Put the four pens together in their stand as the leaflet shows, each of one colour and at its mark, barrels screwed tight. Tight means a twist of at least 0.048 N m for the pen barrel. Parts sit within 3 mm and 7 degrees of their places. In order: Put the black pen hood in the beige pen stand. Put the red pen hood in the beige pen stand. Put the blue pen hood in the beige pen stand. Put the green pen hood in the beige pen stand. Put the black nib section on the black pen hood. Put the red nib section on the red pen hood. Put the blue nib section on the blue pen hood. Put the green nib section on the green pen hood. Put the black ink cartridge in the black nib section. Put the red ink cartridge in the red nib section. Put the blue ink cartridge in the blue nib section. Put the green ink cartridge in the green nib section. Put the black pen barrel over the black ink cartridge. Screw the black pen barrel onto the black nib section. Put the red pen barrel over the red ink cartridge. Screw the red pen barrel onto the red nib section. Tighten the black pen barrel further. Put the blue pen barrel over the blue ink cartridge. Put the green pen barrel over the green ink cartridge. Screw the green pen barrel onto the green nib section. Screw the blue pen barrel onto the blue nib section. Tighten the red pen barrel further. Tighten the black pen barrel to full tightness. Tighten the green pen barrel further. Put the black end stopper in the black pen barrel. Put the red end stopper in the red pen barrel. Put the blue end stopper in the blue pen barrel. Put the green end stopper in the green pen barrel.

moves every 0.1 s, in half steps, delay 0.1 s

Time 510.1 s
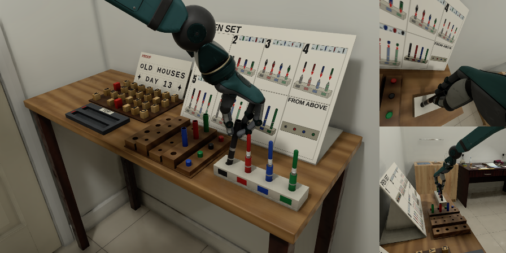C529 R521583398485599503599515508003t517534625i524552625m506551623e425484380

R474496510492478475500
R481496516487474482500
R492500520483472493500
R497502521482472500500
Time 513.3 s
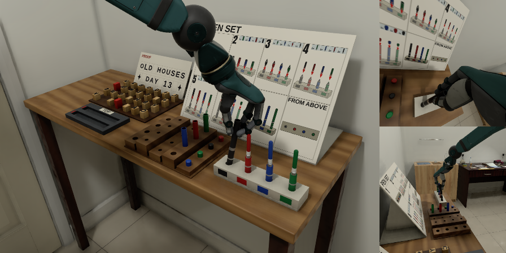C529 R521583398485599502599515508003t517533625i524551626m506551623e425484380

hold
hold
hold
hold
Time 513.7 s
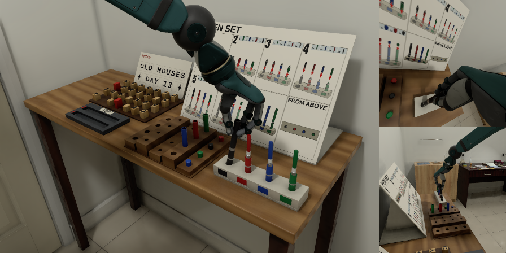C529 R521583398485599502599515508003t517533625i524552626m506551623e425484380

hold
hold
hold
hold
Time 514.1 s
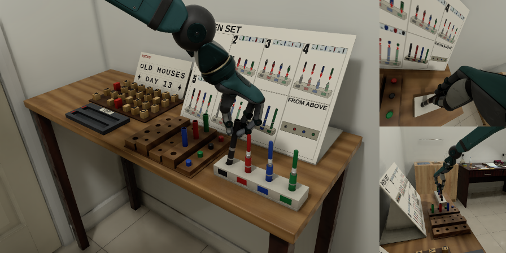C529 R521583398485599502599515508003t518533625i524552626m506551623e425484380

hold
hold
hold
hold
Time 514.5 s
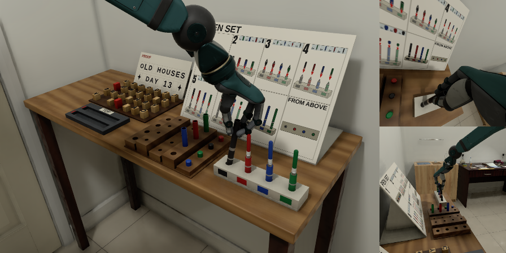C529 R521583398485599502599515508003t518533625i524552626m506551623e425484380

hold
hold
hold
hold
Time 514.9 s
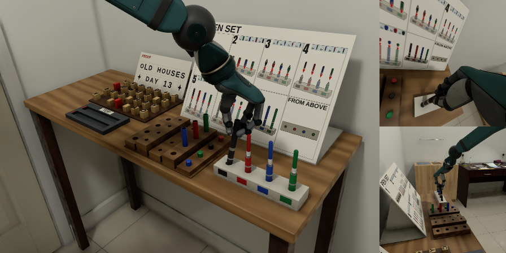C529 R521583398485599502599515508003t518533625i524552626m506551623e425484380

R489500501500496487500
R478496504498490477500
R471496510494482474500
R477500513489476478500t500514496
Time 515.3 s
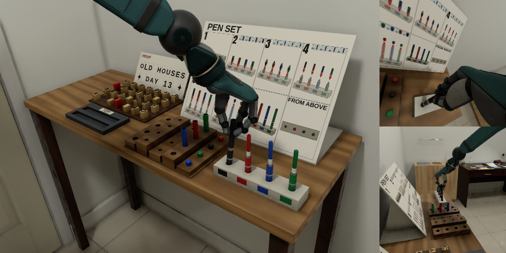C529 R519583399495600501599505513003t518533625i524552626m506551623e422481380

R484502517486474485500
R486502518483474488500
R491502518484474494500
R498502519482474500500
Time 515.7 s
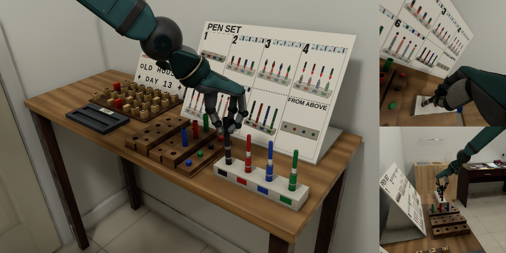C529 R516583401507599491595496531003t517534625i524552626m506551624e418477381

R505504520482474509500
R509506518482476513500
R506504513489486510500
hold
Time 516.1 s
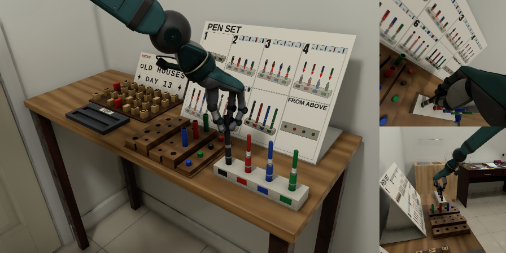C529 R517583404504598480588506547003t517533625i524552626m506552624e420479383

hold
hold
hold
hold
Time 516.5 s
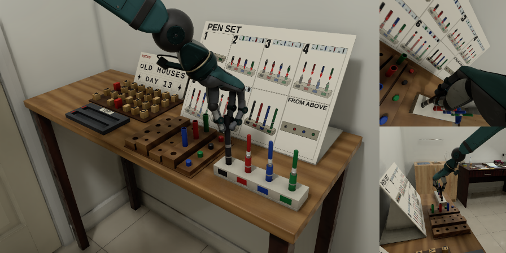C529 R517583405504598479588507547003t516533625i524551626m506552624e420480383

hold
hold
R508502494507512505500
R516500488512524512500
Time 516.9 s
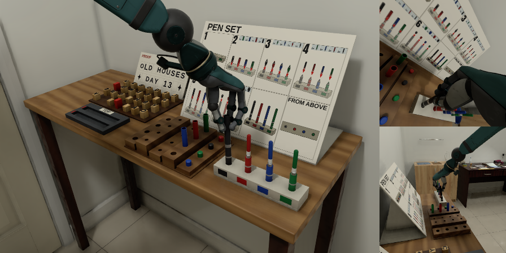C529 R517583405503598479588507547003t516533625i524551626m506552624e420480383

R521502483514530515500
R523502482514532515500t504514496m500496498
R523502482514532515500
R521502483511530514500
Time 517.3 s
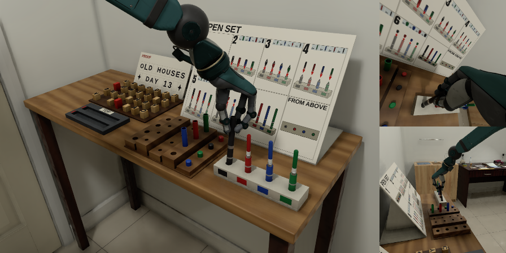C529 R521583402488599491595514526004t515533625i524551625m507552624e425484382

R514502487507520510500
hold
hold
R502502499
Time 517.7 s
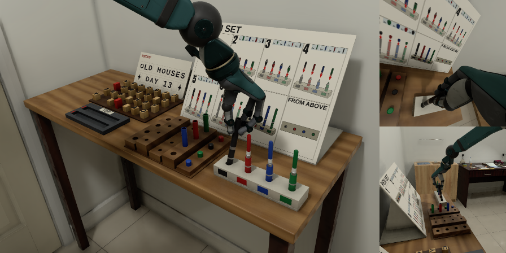C529 R522583400483598495597518518004t515533625i524551625m507552624e426486381

hold
hold
hold
Rt505515495m499495497
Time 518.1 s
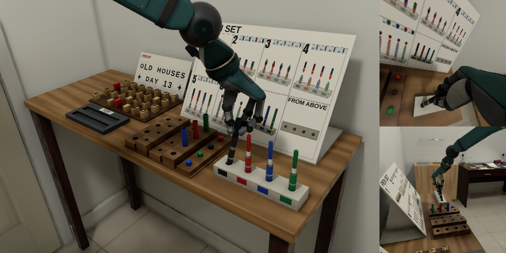C529 R522583400483598495597518518004t516533625i524551625m507552624e426486381

hold
hold
hold
hold
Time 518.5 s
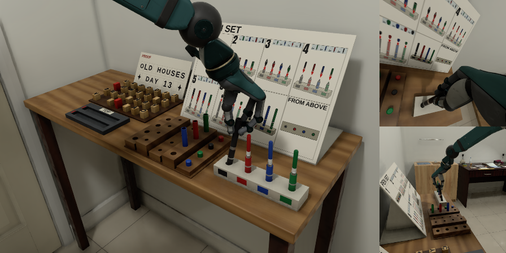C529 R522583400483598495597518518003t516533625i524551625m506552623e426486381

hold
R503500492506514499500t505517495i497491496
R501500484513528496500t505519494m500495497
R494500478516532492500i497490496
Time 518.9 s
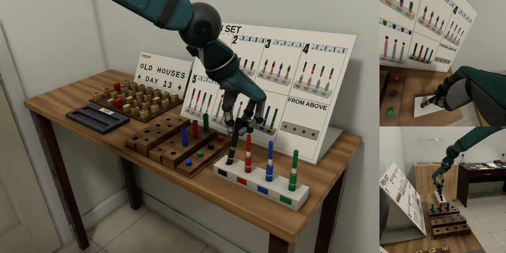C529 R522583400483599499598517513003t516533625i524551625m506552623e426486381

R485498478515528486500
R475498481513518476500t504518494i497489495m499494497
R470498488507506470500
R476498501497490475500
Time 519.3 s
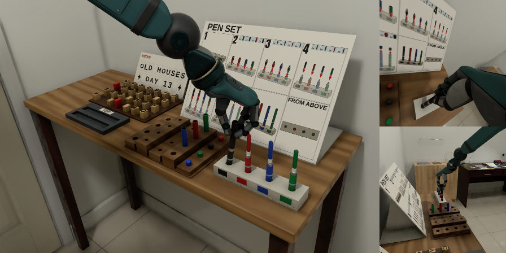C529 R519583397497599511600503497003t517534625i524552626m506552623e422480379

R488498512486476485500
R495500518480470492500
R494500521478470495500
R495500522478468500500
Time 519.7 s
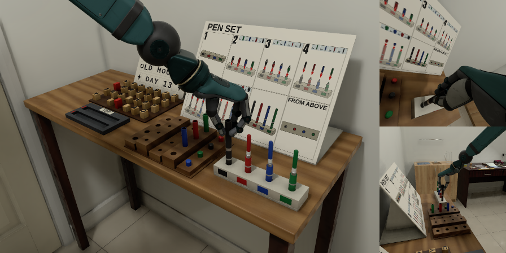C529 R517583398507600502599493514002t518534625i524552626m506551623e418477379

R500500522479470502500
R511504519484478512500
R520504513488488521500
R527504505496502529500t501517495i496488495m500496498
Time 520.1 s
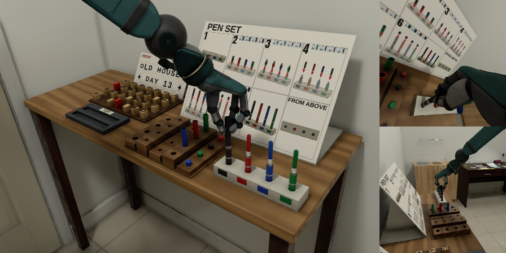C529 R518583402502599489595501532002t519534625i524552626m506551623e419478381

R528502498502514528500
R523502489509524522500
R518502482511530514500
R510502480513534505500
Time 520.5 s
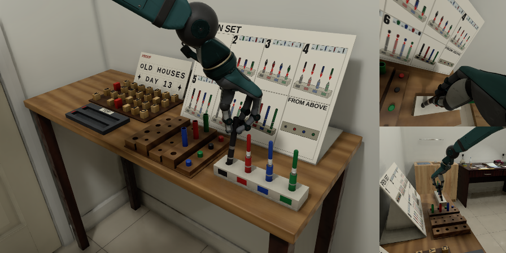C529 R522583401484598493596518522003t518533625i523551625m506551623e426485382

R502502477514534497500t501519493
R490500476515532490500
R482498477515528481500
R473498482513516472500
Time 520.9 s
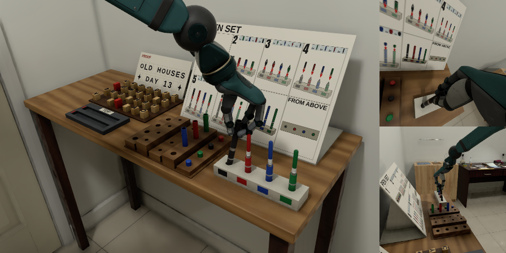C529 R521583398486599507599514502003t517534625i523551626m506552623e425484380

R469496491507504468500
R477496502495488476500
R487498515486476485500
R494500521480470492500
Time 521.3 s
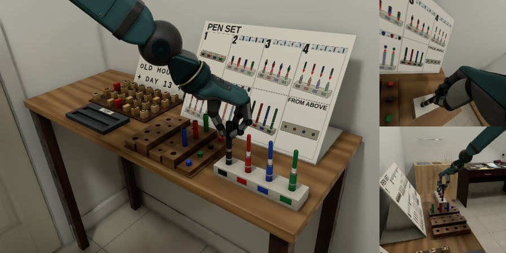C529 R517582397505600508600495503003t517534625i523552626m506552623e418477378

R497500521479470497500
R499500521478470500500t502517495
R502502521479470502500
R511504519484478512500
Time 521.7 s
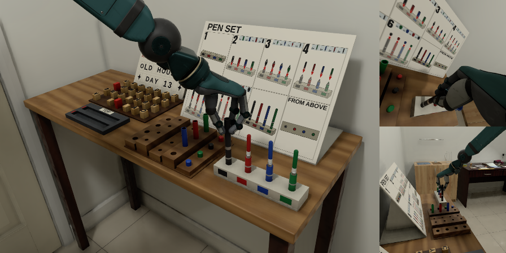C529 R517583401507599493596495529003t517534625i523552626m506552623e418477381

R522504514489490523500
R529504506498504528500
R528504498504516527500
R523502489509526522500
